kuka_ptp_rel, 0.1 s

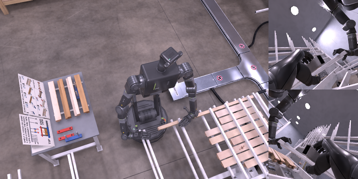R joints 8 22 -31 35 -22 92 35, 322 -154 62, 39 87 -31, 12 28 95, 60, tips 15 9 124, 21 84 125, 4 84 125, -12 85 122, -28 87 109. L joints 6 24 -29 37 -22 93 34, 308 171 60, 42 -86 -31, -13 28 -95, 59, tips 15 -9 124, 21 -84 125, 4 -84 125, -12 -85 122, -27 -87 109. Torso joints 391. Base. Camera 808 -558 2116, -43 18 -89, 30 95 5

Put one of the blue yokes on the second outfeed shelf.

R: PTP_REL {A1 -1.75, A2 2.01, A3 0.61, A4 2.80, A5 0.74, A6 -0.18, A7 0.74}
R: GRIP(60.5)
L: PTP_REL {A1 -1.60, A2 1.86, A3 0.60, A4 2.23, A5 0.78, A6 0.13, A7 0.64}
